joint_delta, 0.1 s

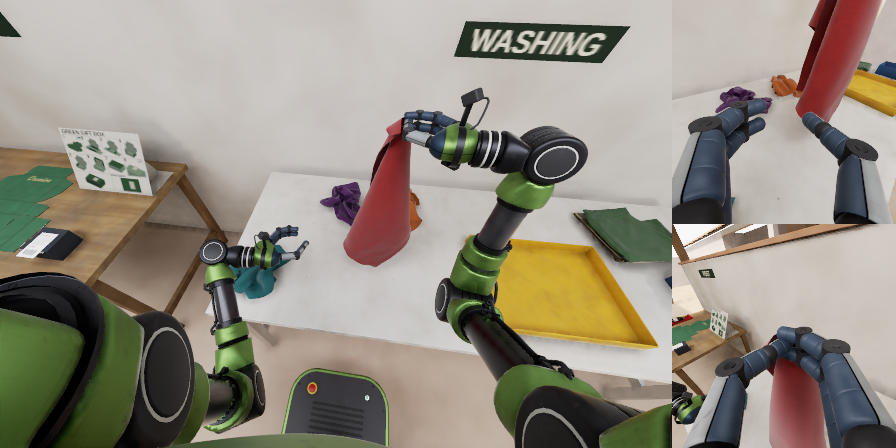R joints 8 36 129 87 -95 79, 581 -74 615, 75 64 -12, 65 -76 0, 0, tips 0 1 140, 12 1 143, -12 1 143. L joints 28 -4 113 88 -112 24, 503 186 255, 73 -65 -21, -67 -74 0, 40, tips 0 29 146, 12 -28 147, -12 -28 147. Torso joints 643. Base. Head 8 52. Camera 108 11 862, 61 9 -79, 14 -99 0

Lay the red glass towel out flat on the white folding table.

R493537490510524510500t500516489i500483490m500484491 L501501507508502500501t500500500i500500500m500500500 B500500500
